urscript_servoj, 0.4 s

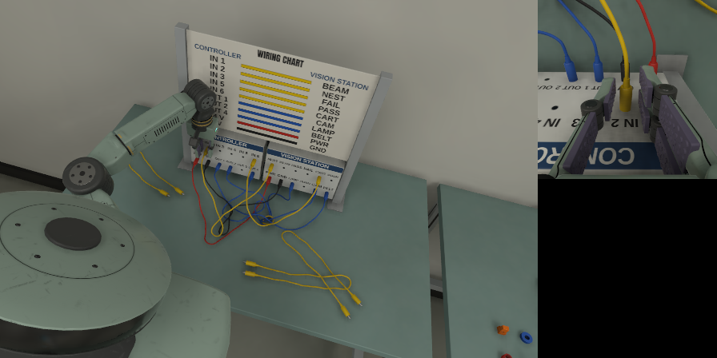R joints -52 102 78 83 84 97 147, 810 89 133, 12 0 -99, 0 100 0, 24. Torso joints 613. Base. Camera -32 -233 1041, 66 8 -75, 24 -96 12
servoj([-0.9034, 1.7721, 1.3628, 1.4511, 1.4582, 1.6937, 2.5650])
rq_move(203)
set_torso([0.613])
set_base([0.000, 0.000, 0.0000])

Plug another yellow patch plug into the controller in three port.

servoj([-0.9286, 1.8250, 1.3486, 1.4761, 1.4248, 1.7277, 2.2950])
